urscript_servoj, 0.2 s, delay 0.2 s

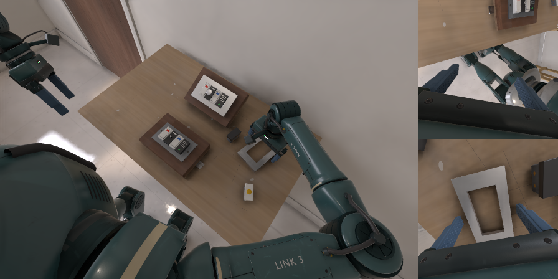R joints 82 60 -96 94 -95 77 -118, 470 -338 28, 0 0 -100, 45 89 0, 104. L joints 84 83 -76 131 -59 82 -170, 290 230 189, -14 -48 -87, -57 -68 47, 110. Torso joints 397. Base. Camera 139 -267 647, 41 16 -90, 40 -92 2
servoj([1.4305, 1.0491, -1.6841, 1.6416, -1.6593, 1.3443, -2.0652]) # right
rq_move(14) # right
servoj([1.4681, 1.4572, -1.3188, 2.2836, -1.0336, 1.4228, -2.9707]) # left
rq_move(0) # left
set_torso([0.397])
set_base([0.000, 0.000, 0.0000])

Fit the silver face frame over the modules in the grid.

servoj([1.4084, 1.0429, -1.6896, 1.6293, -1.6708, 1.3204, -2.0764]) # right
